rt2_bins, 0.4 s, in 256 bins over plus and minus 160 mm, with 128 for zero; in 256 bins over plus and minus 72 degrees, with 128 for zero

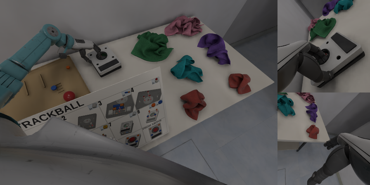R 392 -410 189, 0 0 -100, 100 0 0, 96, tips 15 -12 123, 21 106 124, 4 106 125. L 523 429 43, 5 -12 -99, -80 59 -12, 33, tips 16 -23 124, 23 -71 125, 7 -70 125. Base. Head 20 60. Camera 122 23 569, 47 17 -87, 34 -94 0

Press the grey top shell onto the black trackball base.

0 128 128 128 128 128 128 0 128 128 128 128 128 128 128 128 128 127 127 127 128 128 128 208 127 128 128 128 128 128 128 128 128 128 128 128 128 128
